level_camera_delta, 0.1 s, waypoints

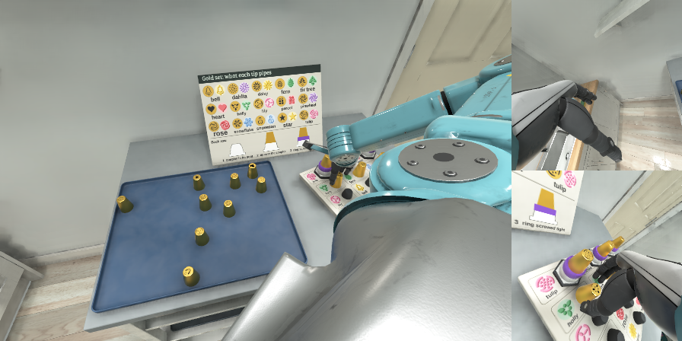R 258 527 487, 0 100 0, 70 0 72, 51, tips 15 14 125, 21 79 125, 4 80 126. L -506 -24 28, 0 100 0, 79 0 -62, 96, tips 15 12 123, 21 -106 124, 4 -106 125. Base. Head -52 46. Camera 1403, 0 72 69, 100 0 0

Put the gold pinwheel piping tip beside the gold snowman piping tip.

R500491500500500500501t500500500i500501500m500500500 L500500500500500500500 B500500500
